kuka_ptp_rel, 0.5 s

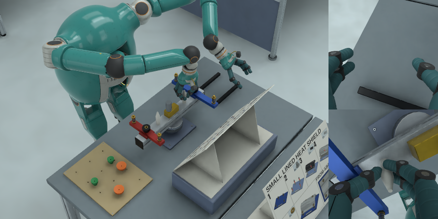R joints 117 12 -84 55 -71 92 -3, 474 113 154, -7 -6 -100, -36 -93 8, 3, tips 0 -9 144, 12 8 145, -12 14 146. L joints 67 92 -69 119 -143 59 -3, 541 429 98, 69 26 -67, 35 -94 -1, 90, tips 0 54 146, 12 -53 147, -12 -53 146. Torso joints 469. Base. Camera 1473 -882 1560, -52 45 -73, 68 74 -3

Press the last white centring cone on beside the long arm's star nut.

R: PTP_REL {A1 0.00, A2 0.01, A3 0.12, A4 -0.12, A5 0.11, A6 0.20, A7 -0.09}
R: GRIP(0.0)
L: PTP_REL {A1 -0.15, A2 -0.15, A3 -0.12, A4 -0.04, A5 -0.14, A6 0.01, A7 0.08}
L: GRIP(90.0)
SET_torso({t1 0.8})
